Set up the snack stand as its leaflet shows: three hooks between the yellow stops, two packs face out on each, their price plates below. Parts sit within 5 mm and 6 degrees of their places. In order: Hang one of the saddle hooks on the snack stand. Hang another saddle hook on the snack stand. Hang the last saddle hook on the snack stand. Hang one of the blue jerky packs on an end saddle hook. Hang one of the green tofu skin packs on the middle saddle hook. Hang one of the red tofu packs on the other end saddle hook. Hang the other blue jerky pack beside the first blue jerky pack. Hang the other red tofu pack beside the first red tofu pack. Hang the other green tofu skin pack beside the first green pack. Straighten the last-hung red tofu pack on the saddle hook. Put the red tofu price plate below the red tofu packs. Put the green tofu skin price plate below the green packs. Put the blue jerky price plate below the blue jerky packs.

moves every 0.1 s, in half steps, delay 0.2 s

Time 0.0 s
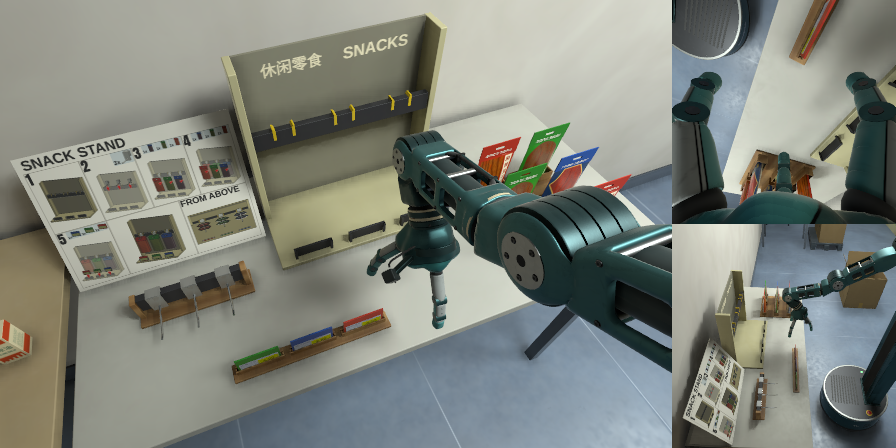C552 R530657340500600500472500596148t500416653i573542653m427542653e547575300

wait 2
R500502503501498501500
R502504507506492503500
R505506513507488504500
R505508515510484504500
R507508520513480506500
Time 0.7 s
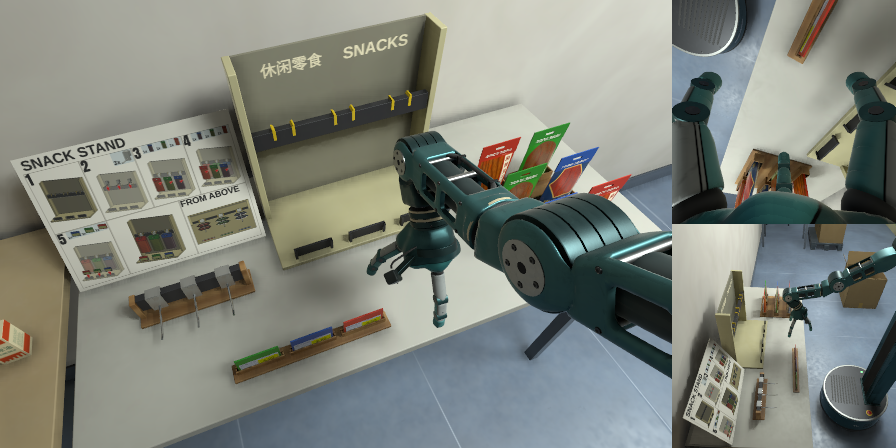C552 R531658341498600503467496594148t500416653i573542653m427542653e548577298

R510508522514474505500
R514506523517470505500
R517504520519468503500
R519500518520464502500
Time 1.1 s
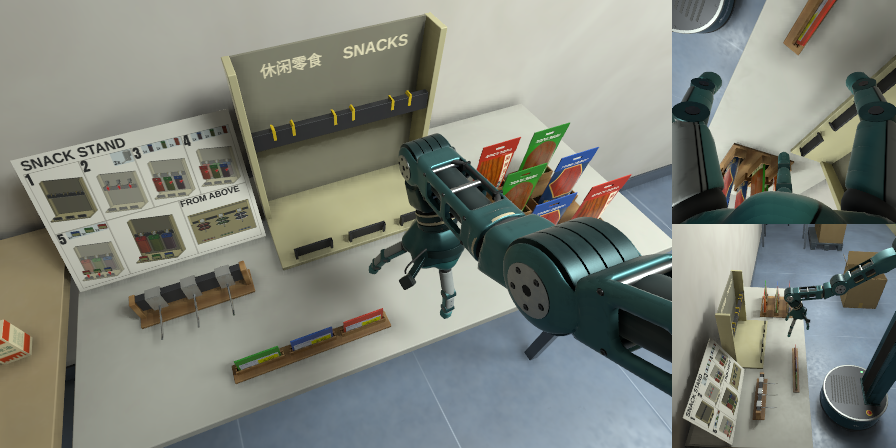C552 R532660346493599513451485586148t500416653i573542653m427542653e550583294

R522496515520462499500
R527492509520460496500
R533486503520460493500
R538482497519460491500
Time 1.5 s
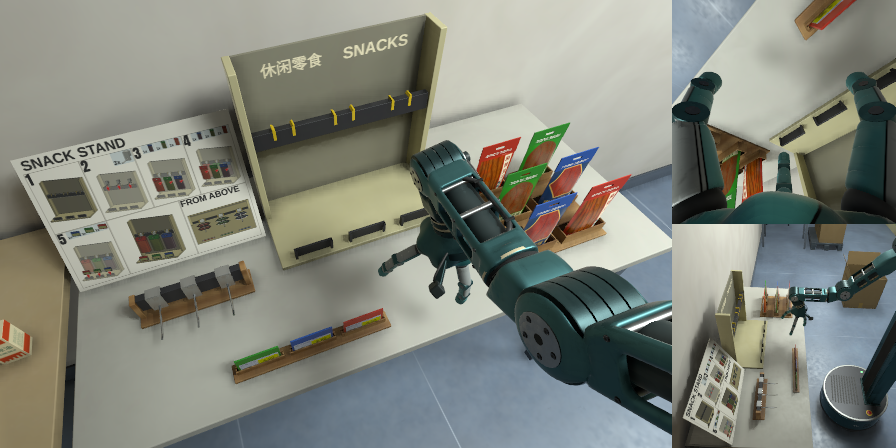C552 R537659349487596524429474566148t500416653i573542653m427542653e554592285

R542478490518460486500
R546472482515460484500
R550468475512462481500
R554466471512466478500
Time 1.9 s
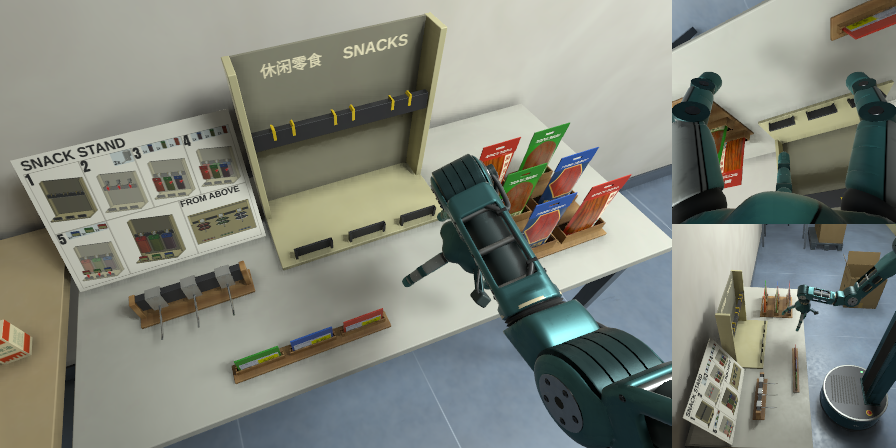C552 R546654348487594532411475537148t500416653i573542653m427542653e559601273

R555462466510470477500
R553460462507474477500
R552462461506478478500
R552464461503482479500
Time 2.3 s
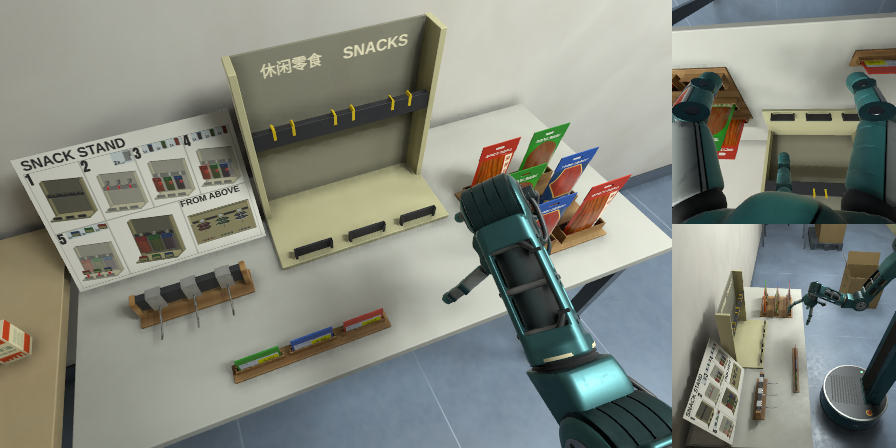C552 R558645340495593536402489514148t500416653i573542653m427542653e564607261

R546464461502484480500
R541468464502488480500
R535472467502492483500
R527478473501492487500
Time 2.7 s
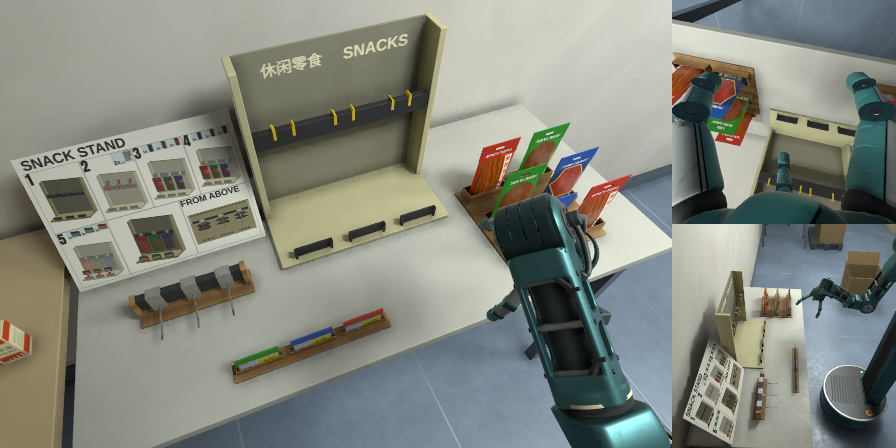C552 R569638332504592538400504501148t500416653i573542653m427542653e567610252

R520484481500494492500
R514490488500498494500
hold
hold
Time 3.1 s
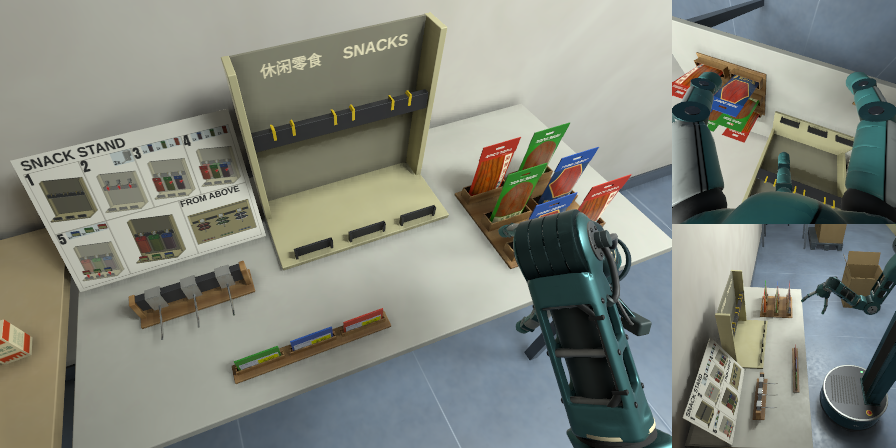C552 R574634327509592539401511497148t500416653i573542653m427542653e569611247

hold
B503500504
B510500512
B519500524
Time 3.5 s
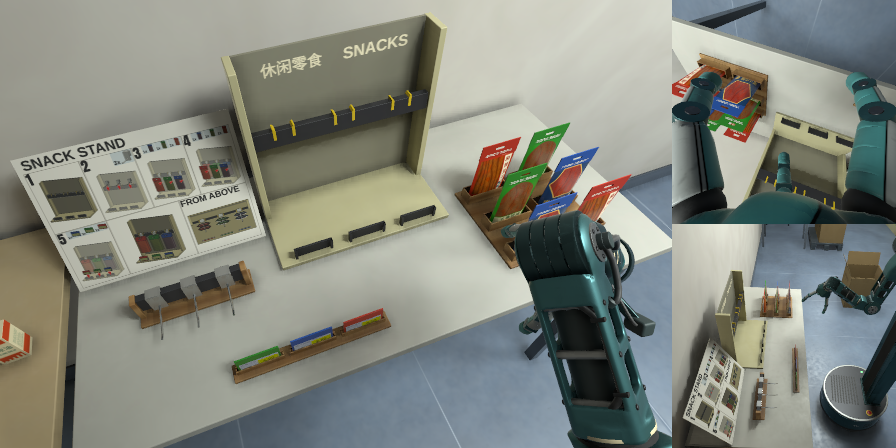C552 R573633327509592539401511497148t500416653i573542653m427542653e568611248

B529501535
B537502546
R495502506 B544502554
B551503560
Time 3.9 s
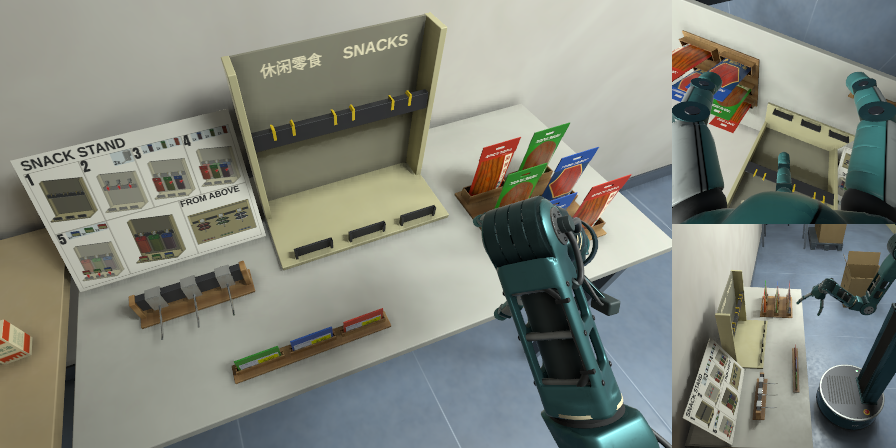C552 R559633337505592540401511487148t500416653i573542653m427542653e561611257

B557503568
B561504573
R496502502 B563504577
B565505579
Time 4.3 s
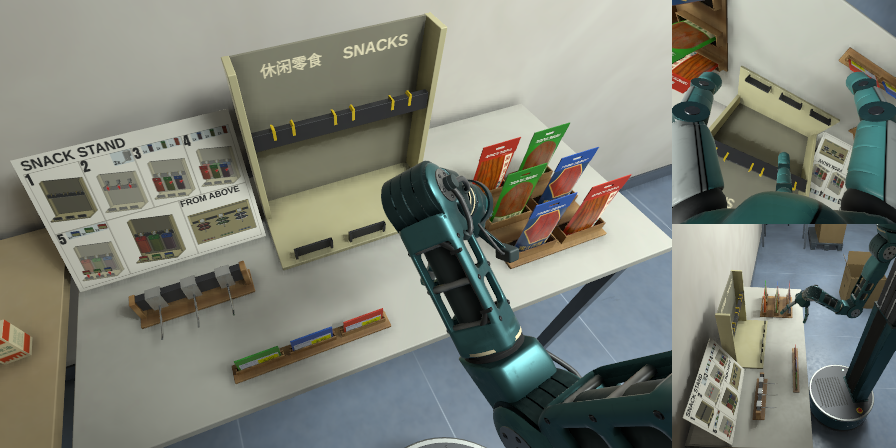C552 R526633353497592540406511468148t500416653i573542653m427542653e544611275

B565505579
B564505576
B561504573
B558504569
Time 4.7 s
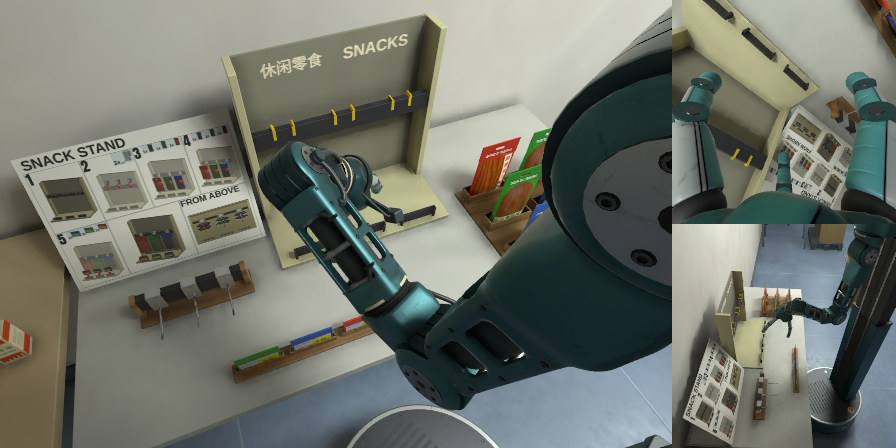C552 R483634362488592538416511446148t500416653i573542653m427542653e520611291

B553504563
B546503555
B539502546
B531502536
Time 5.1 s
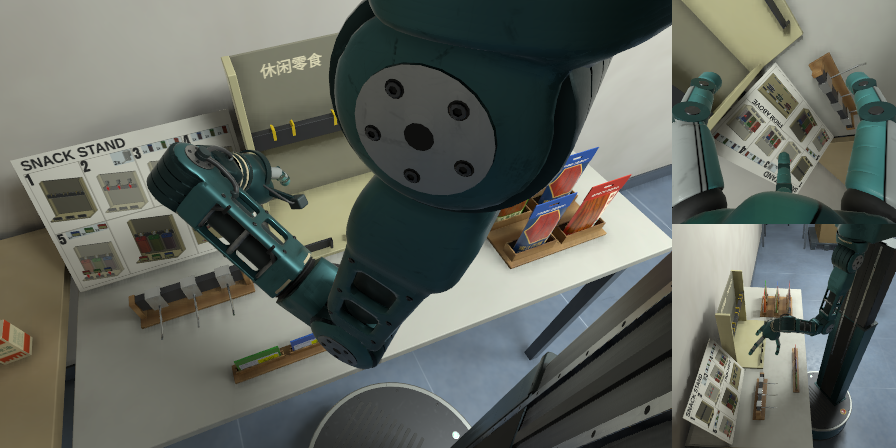C552 R447634362481592535428511431148t500416653i573542653m427542653e497611300

B523501527
B513501514
R507498501500500500500
hold
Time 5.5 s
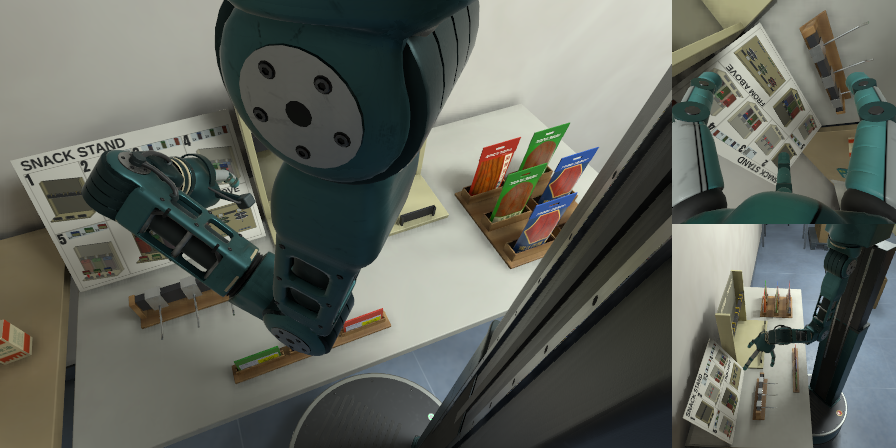C552 R431634360478592533434512425148t500416653i573542653m427542653e487611303

hold
hold
hold
hold
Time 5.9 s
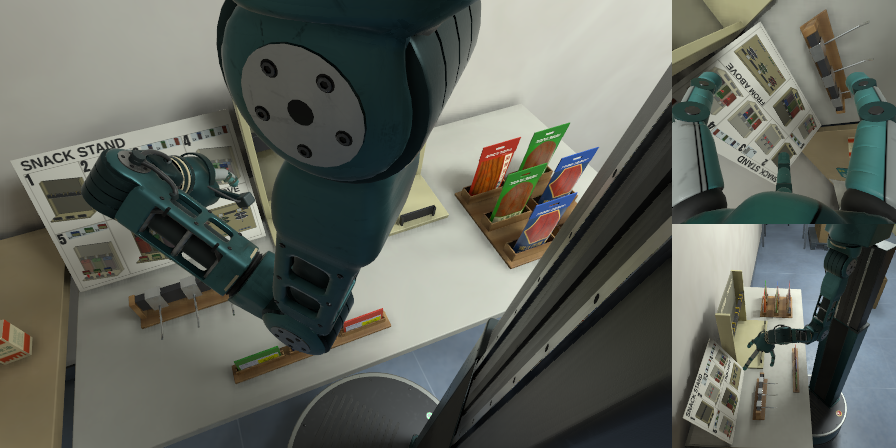C552 R433633360478592533434511425148t500416653i573542653m427542653e487611303

hold
hold
hold
R501520499499500499500t500504500i497498500m503498500
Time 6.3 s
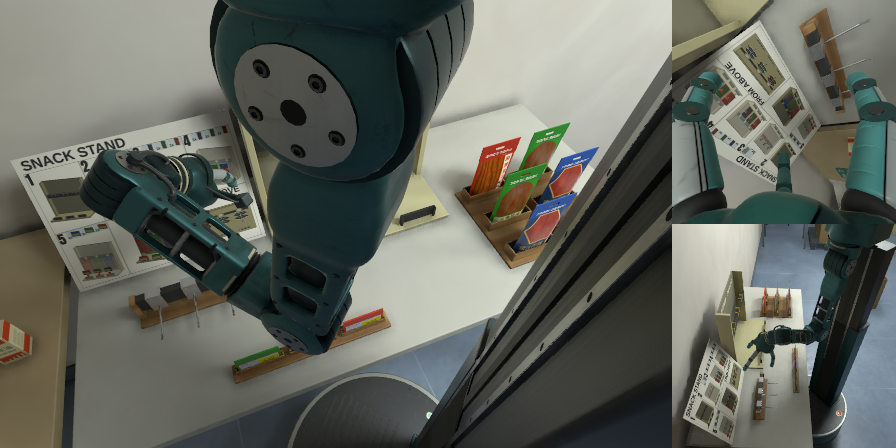C552 R432634360478592533434512425148t500416653i573542653m427542653e487611302

R500544497496500496500t500509500i492495500m508495500
R500560494494500492500t500512500i490494500m510494500
R500564494492498490500t500510500i491495500m509495500
R500568494490498491500t500507500i491495500m509495500
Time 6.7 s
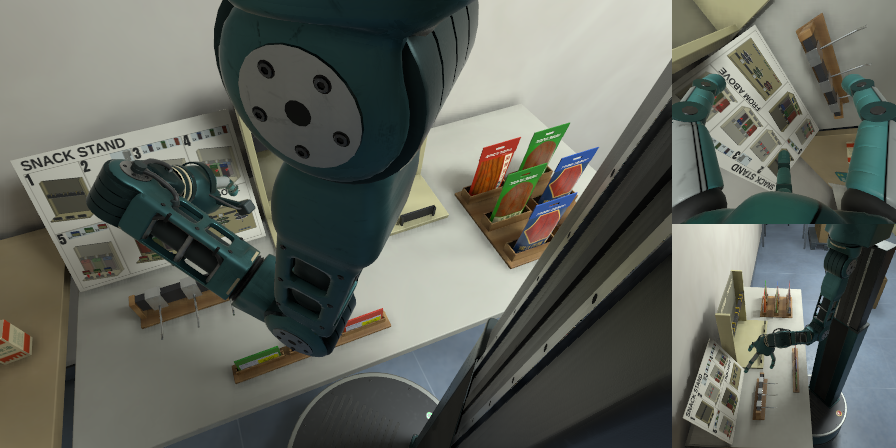C552 R432642360481593531435512425134t500424653i565538653m435538653e488611302

R498568496488500489500t500505500i491495500m509495500
R496568496491500489500t500505500i491495500m509495500
R496566496492500490500t500506500i491495500m509495500
R497556497493500493500t500507500i490494500m510494500
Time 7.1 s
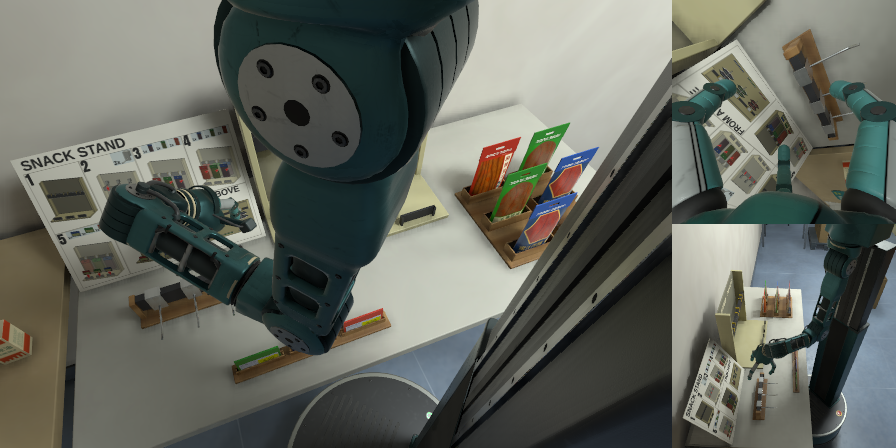C552 R432657358489597523436511424112t500433653i555532653m445532653e486611303

R500542500496500496500t500508500i490494500m510494500
R503522500t500508500i490494500m510494500
R503506500t500508500i490494500m510494500
Rt500508500i490494500m510494500
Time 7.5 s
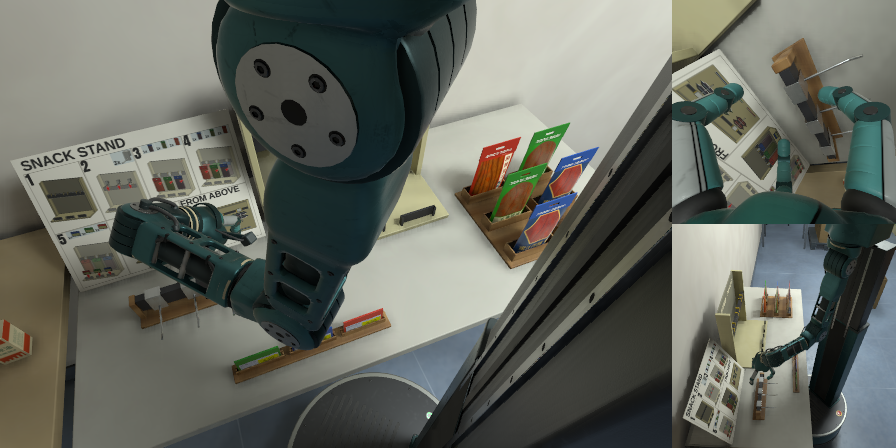C552 R432666358492598520437511423089t500442653i543525653m457525653e484610304

R500500500t500508500i495497500m505497500
Rt500511500i496498500m504498500
Rt500512500
Rt500507499i489493497m511493497
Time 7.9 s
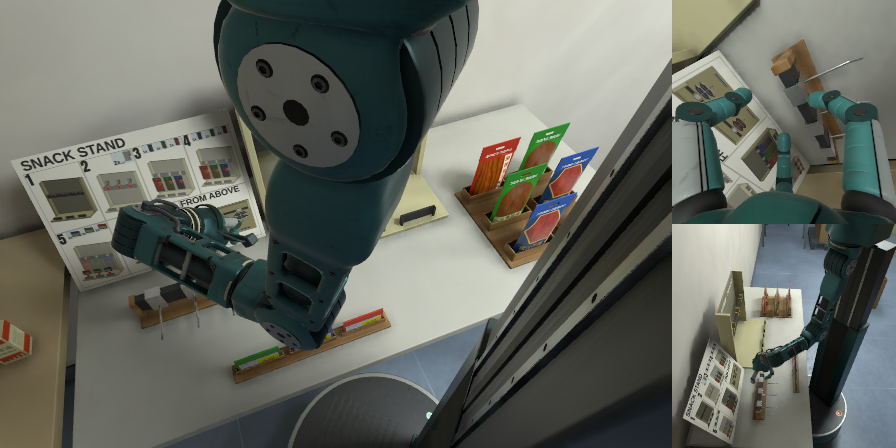C552 R432666358492598520437511423069t500453653i535520653m465520653e485611304

R500502500t500502500i499500500m501500500
R501520501499500499500t500502500i501501500m499501500
R501540501t500503500i500500501m500500501
R501546501t500508500i492496500m508496500
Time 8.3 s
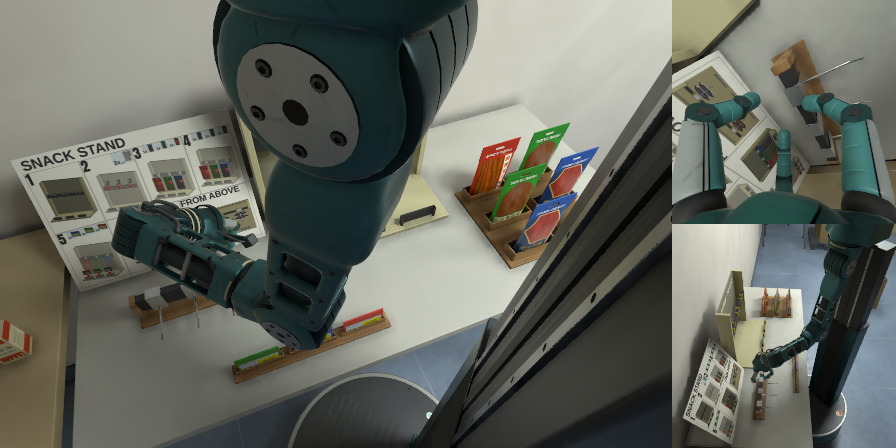C552 R432668358493598520437511423058t500460653i531518652m469518652e484610304

R500538500t500512500i490494500m510494500
R500522500t500512500i489494500m511494500
R499508501t500512500i501501500m510494500
Rt500513500i502501499m511494500
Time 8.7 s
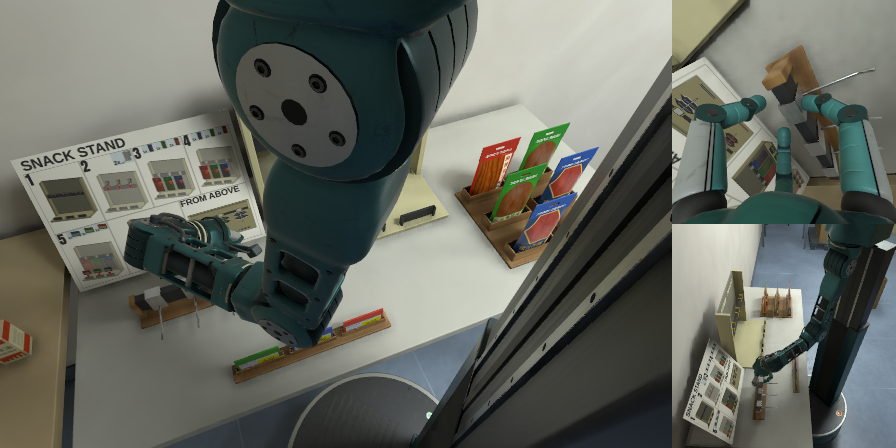C552 R432676358493598519437510423041t500472653i527515653m477513653e484610304

Rt500512500m511494500
Rm505497500
Rt500506500m504497500
Rt500502499i495497499m503498498
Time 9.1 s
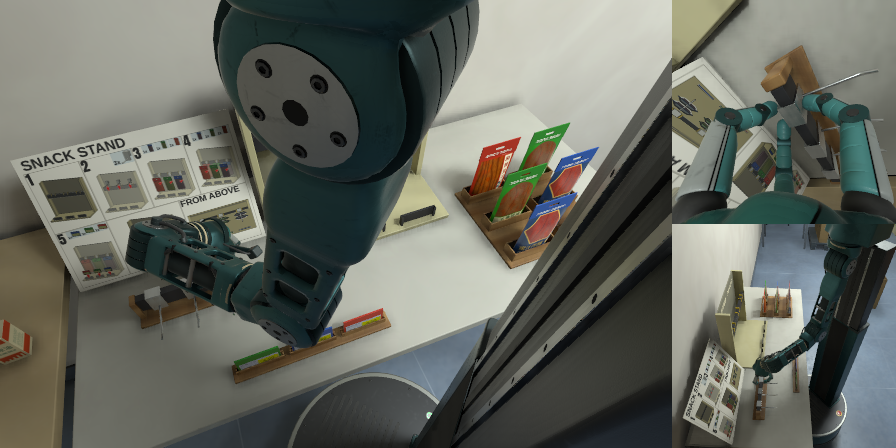C552 R432676358493598519437510423025t500486653i529517653m488507653e483610304

Rt500504497i490494497m507496495
Rt500507495i486492495m511494493
Rt500507495i485492494m511494493
Rt500502499i490494497m505497497
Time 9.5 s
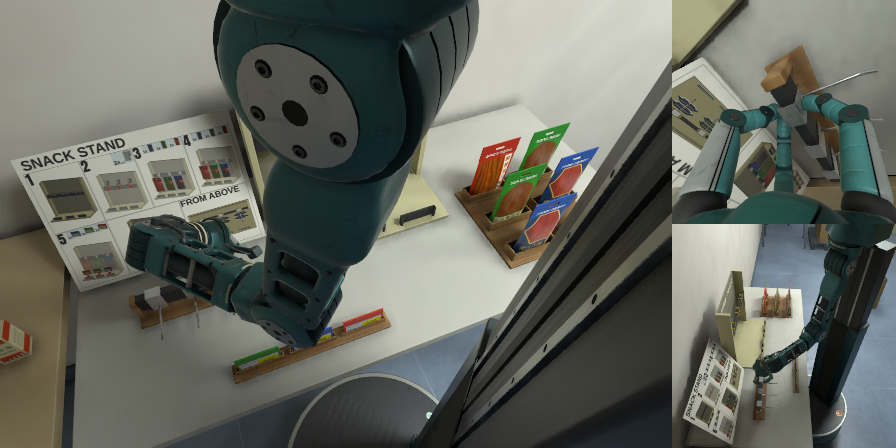C552 R432676358493598519437510423017t500490650i527516652m492504650e483610304

Rt500502499i490494496m505497497
Rt500503499i488493496m506496496
Rt500504498i487492495m508496495
R499496501i486492495m508495495
R499490501t500504498
R499478501
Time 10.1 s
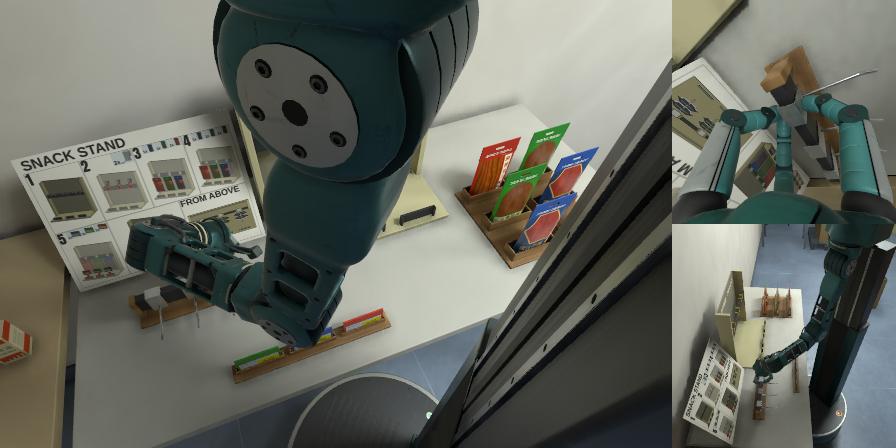C552 R432676358493598519437510423015t500491650i527516652m493504650e483610304

R500464500
R500450503
R500442506
R499444504
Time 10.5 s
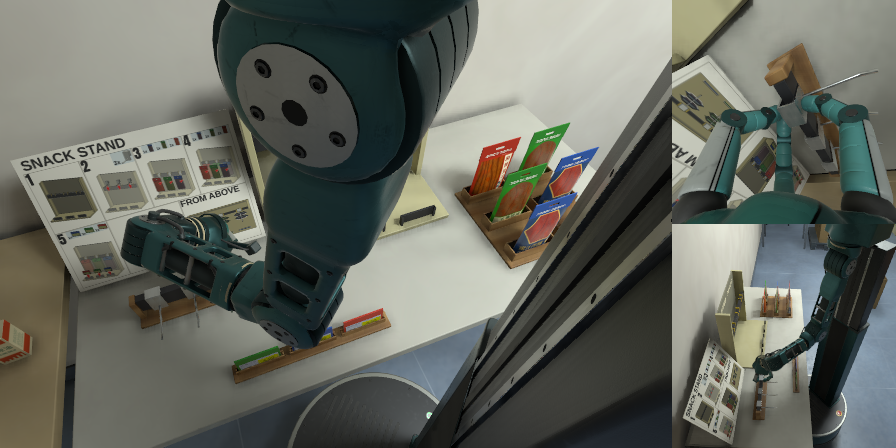C552 R432670358493598519437510423015t500491650i527516652m494504650e484610304

R499452504
R500472503i488493496m506496497
R500490500t500502499i490494496m505497497
Rt500503499i488493496m507496497
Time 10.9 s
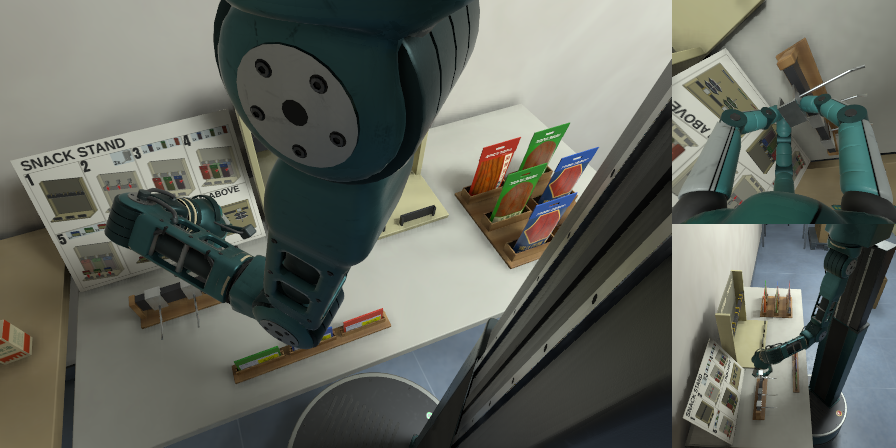C552 R432659359492598519437510423014t500492650i526515652m494504649e484610304

Rt500505498i487492495m508495495
Ri486492495
Ri486492494
R503498503
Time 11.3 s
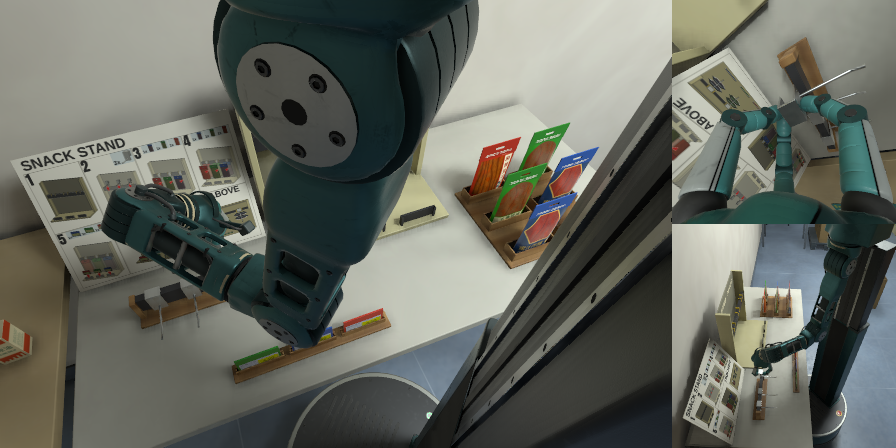C552 R432659359493598520437511423014t500492650i526515652m494503650e484610304

R511482515
R521464527499500501500
R537450545
R549444559500500503500
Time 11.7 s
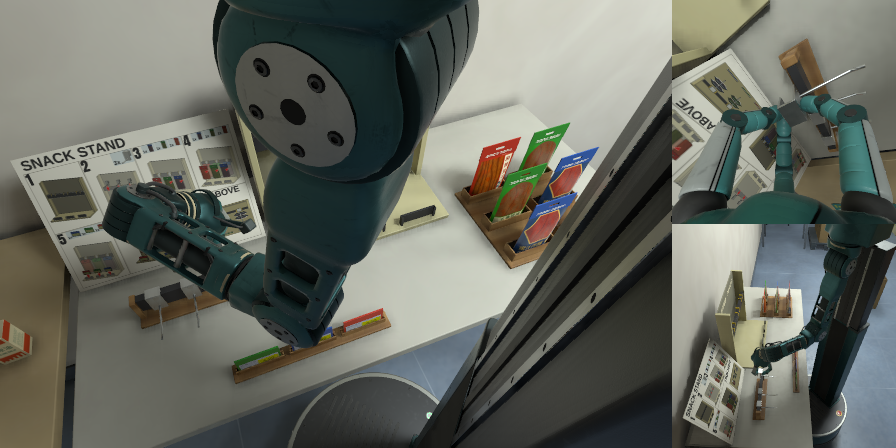C552 R434656361492598519437510423014t500492650i526515652m494503650e484610305

R557442565
R560442568500502503500
R558442570
R558446570501502499500
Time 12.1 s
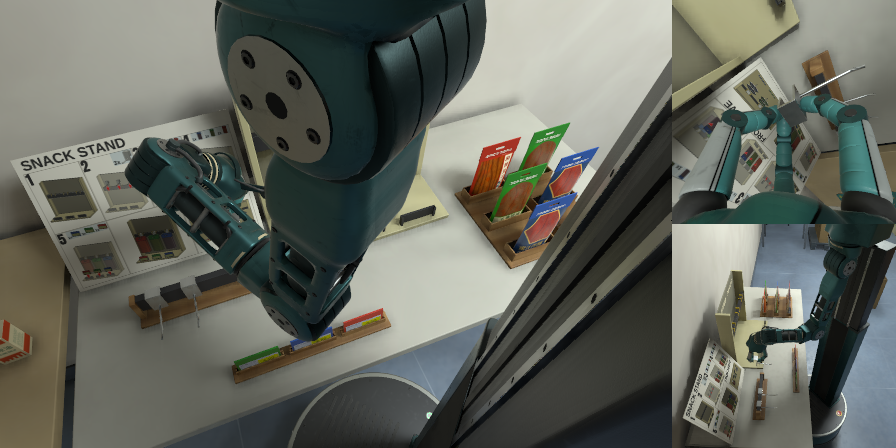C552 R445644373490598519436508423014t500492650i526515652m494503650e486610309

R561448567
R561448567501502496500
R556446570503502494500
R549446571503500494500
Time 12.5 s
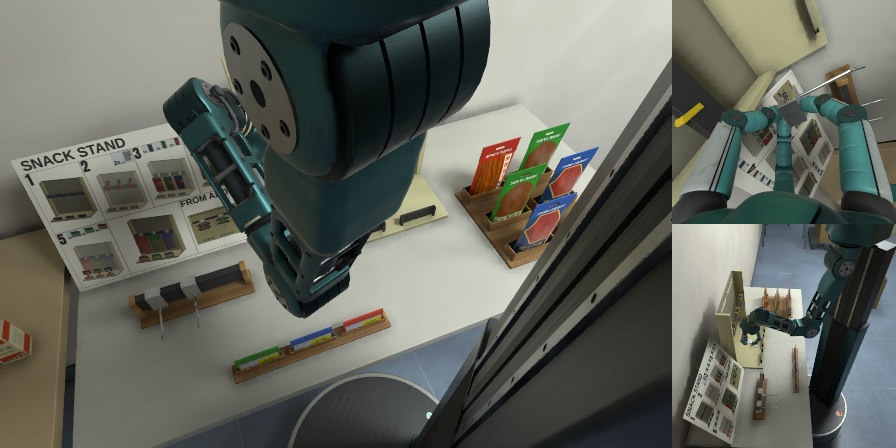C552 R458633388491598519436508424014t500492650i526515652m494503650e486608318

R532454569503500494500
R513468563
R495484555501502496500
R488494546
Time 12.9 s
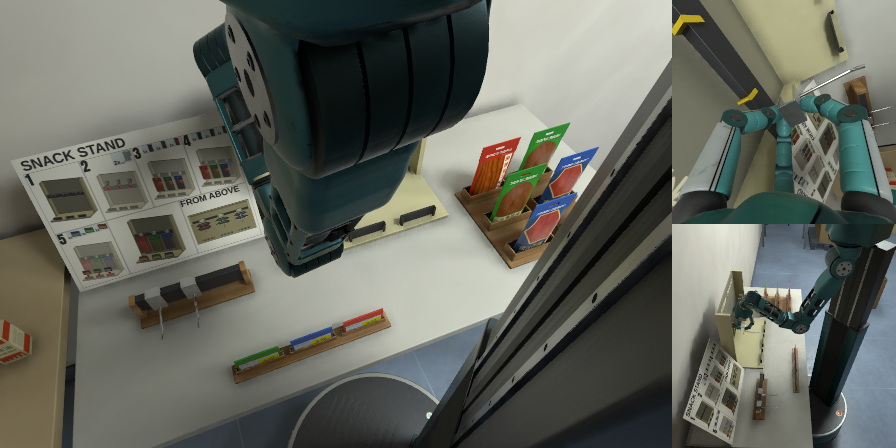C552 R467622403494598520436512424014t500492650i526515652m494503650e483603330

R490498526t500504498i488493495m507496496
Ri486492495m508495495
Rt500502499i490494496m504497497
hold
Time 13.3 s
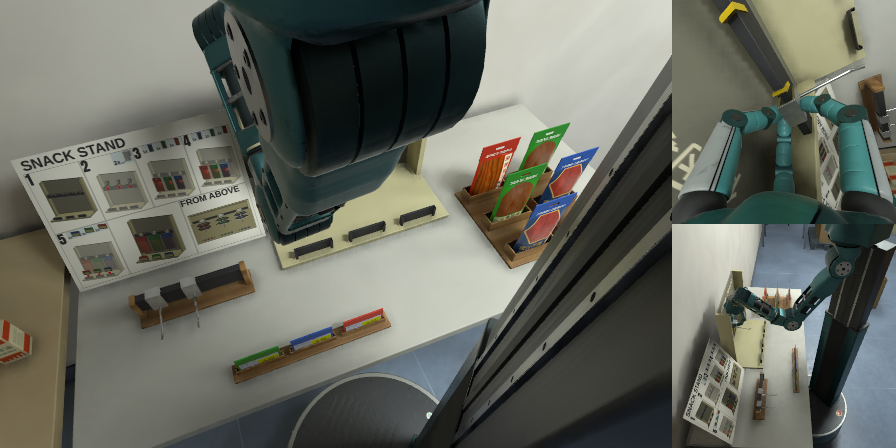C552 R466621411496598520435513425014t500492650i526515652m494503650e481601335

hold
hold
R499500501
R496500504503500497500
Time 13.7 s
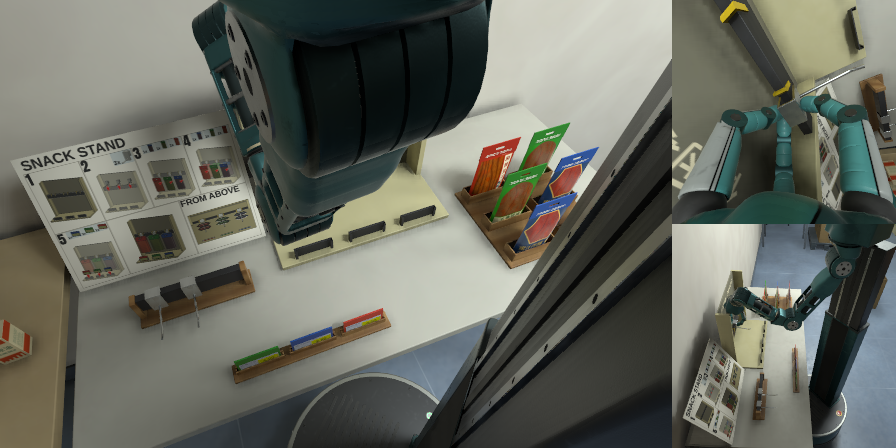C552 R466621411496598520435513425014t500491650i526515652m494504650e481601335

R495500506503500494500
R493500507501500496500
R493500510
R493500510501500499500
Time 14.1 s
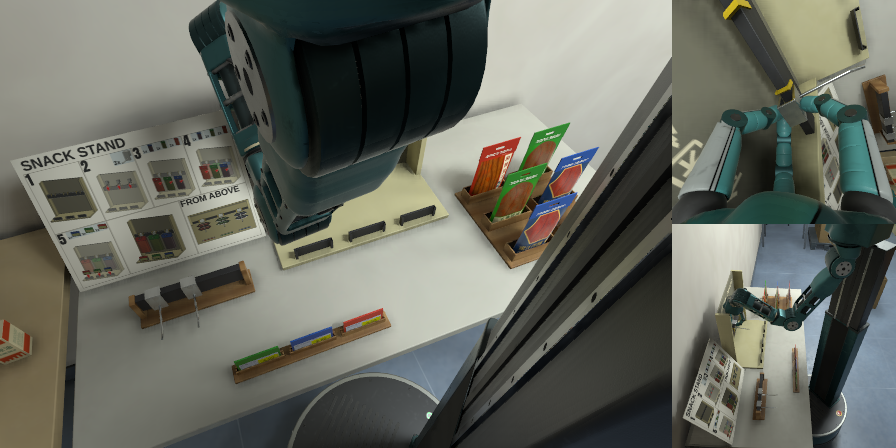C552 R465621412498598521436515425014t500491650i526515652m494504650e480600335

R496502507t500503498m506497496
R496506504t500504498i487493496m507496496
R499510501t500505497i486492495m509495495
R497512500
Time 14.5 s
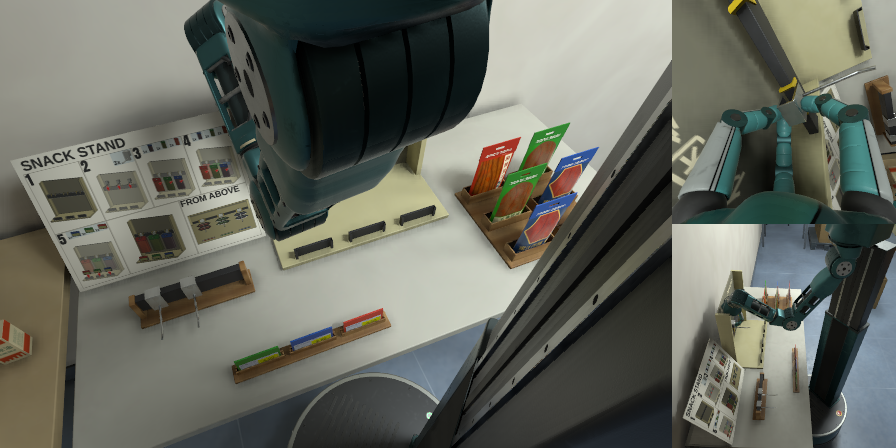C552 R464622413500598521436516425015t500491650i527516652m494504650e480600336

R499514501
R499514501
R499512501
R497512503
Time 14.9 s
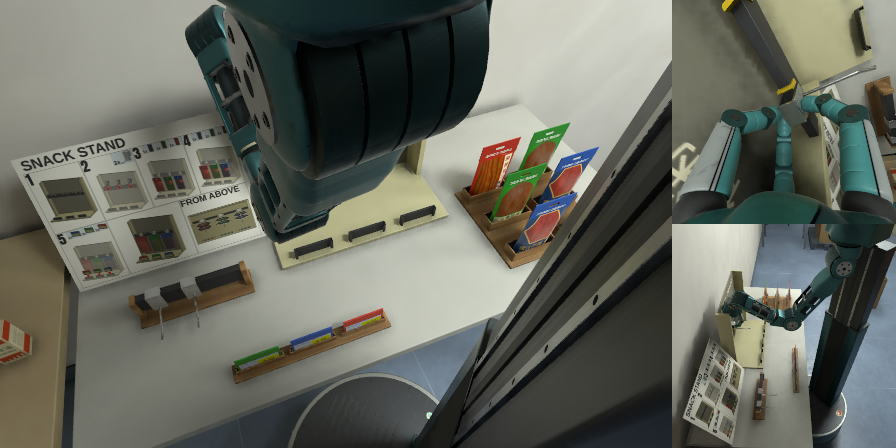C552 R464624413500598521436516425014t500492650i527516652m494503650e480600335

R497512503
R499514501
R499514501
R499514501
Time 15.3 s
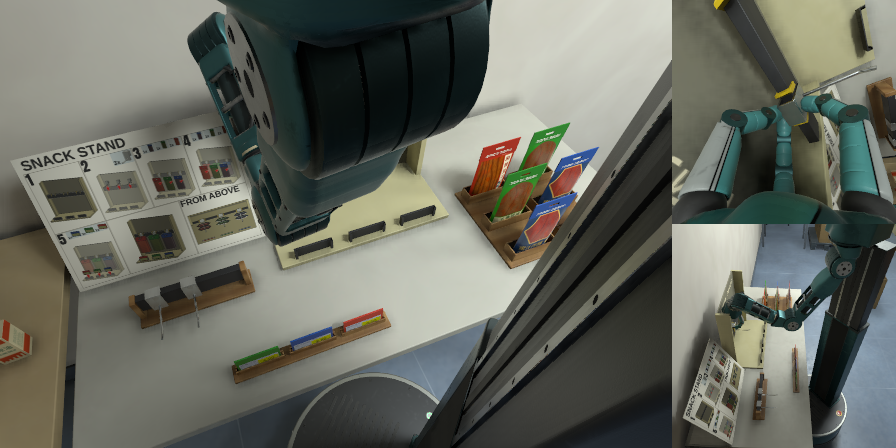C552 R464626413500598521436516425014t500492650i527516652m494503650e480601334

R499510501
R499506501
hold
hold
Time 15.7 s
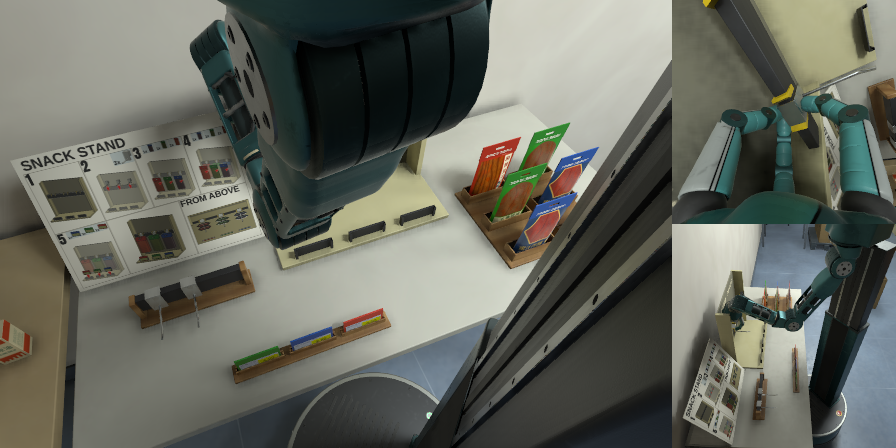C552 R464628413500598522436516425014t500492650i527515652m494503650e481601334

Rt500503498m507496495
R499502501t500492501i493496498m495503500
Rt500479502i502501500m480511502
Rt500477503i507504501m473515503
Rt500477502i508504501m476514502
Ri507504501m486508501
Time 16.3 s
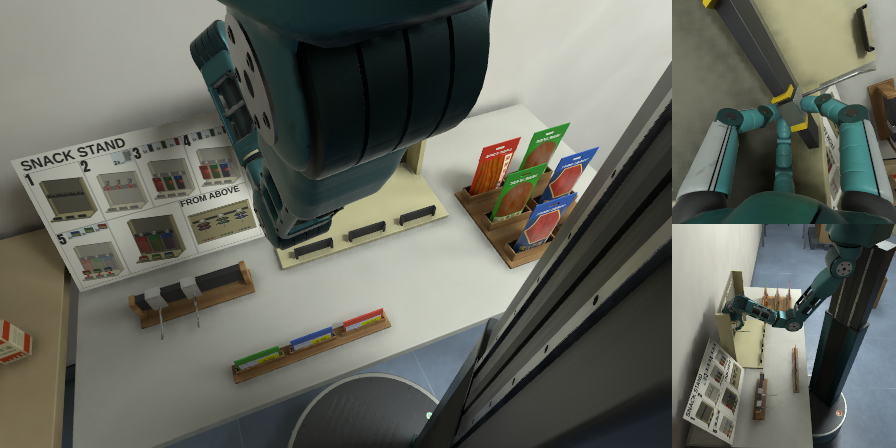C552 R464628413500598522436516425031t500478651i528516652m484509651e481601334

Rt500493500i502501500m489506500
R491498498m491505500
R491490498m491505500
R491480498m491505500
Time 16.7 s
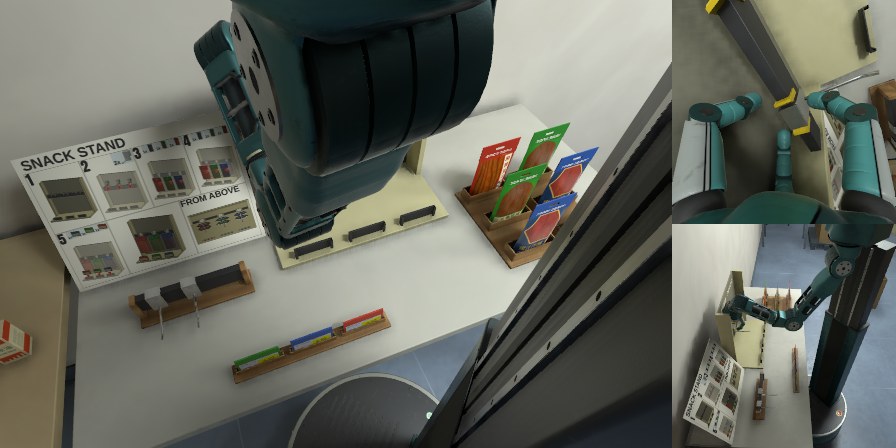C552 R465629414499598522435516425059t500461653i534520653m470517652e481601334

R491470498m491505500
R493468496m491505500
R508468483501498501500m491505500
R522472464500498503500m491505500
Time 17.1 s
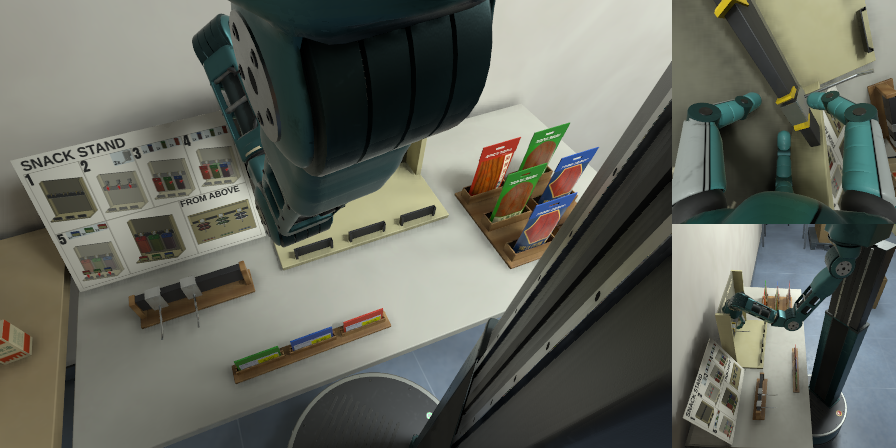C552 R465625413499598521435516426060t500461653i534520652m468518652e481600335

R529488445499500504500
R524504432499500504500m498501500
R505522423499498504500m503498500
R479536422499498504500m505497500
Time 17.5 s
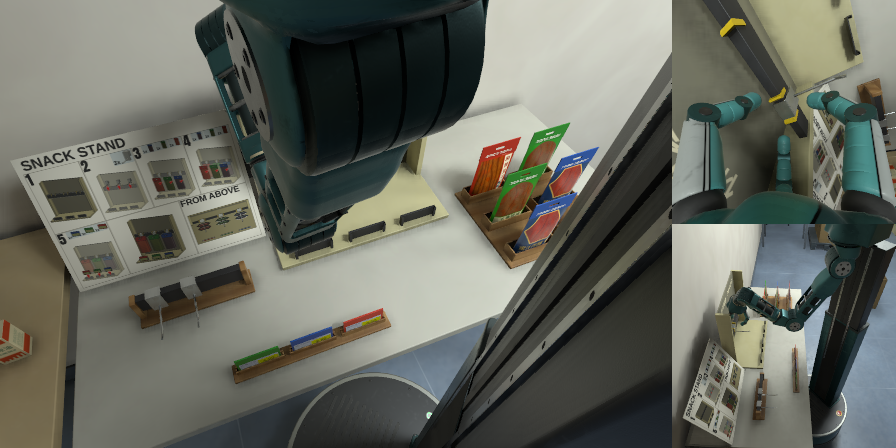C552 R469621405496598522435514425066t500461653i534520652m460523652e485605328

R455548424497500503500m505497500
R439558431497500503500m504498500
R432562438499498504500
R431560445499498504500
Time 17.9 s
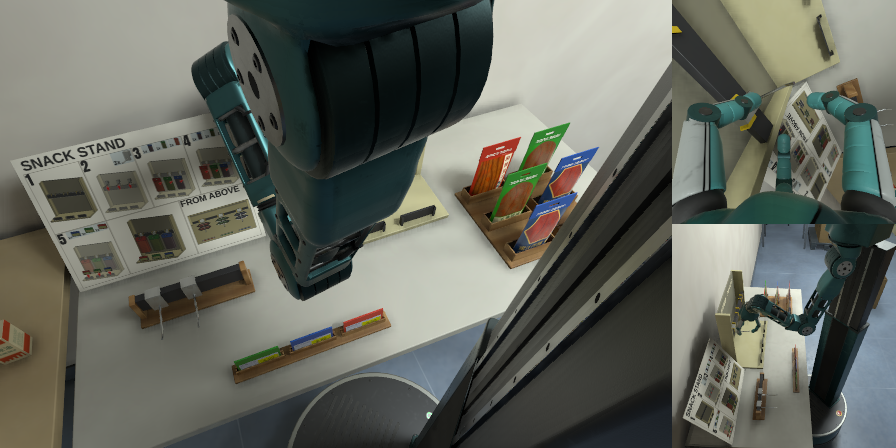C552 R463629389493598521435512425063t500461653i534520652m464521652e487609315

R430558447497498503500
R425558445497498503500
R422558446
R421556447
